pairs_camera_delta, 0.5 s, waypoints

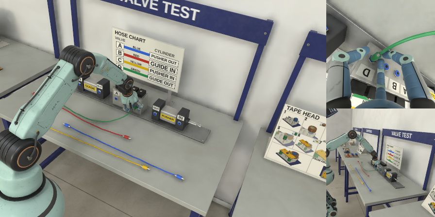R -172 -5 1580, 9 52 85, -95 -22 23, 25, tips 0 -35 147, 11 6 146, -11 7 146. Base. Camera 1032, 11 -79 -60

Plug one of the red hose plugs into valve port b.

position x=-5 y=-3 z=-6 grip=-3 thumb thumb_x=+0 thumb_y=+1 thumb_z=+0 index index_x=-2 index_y=-1 index_z=+0 middle middle_x=+0 middle_y=+0 middle_z=+0 | base forward=+0 left=+0 turn_left=+0.0
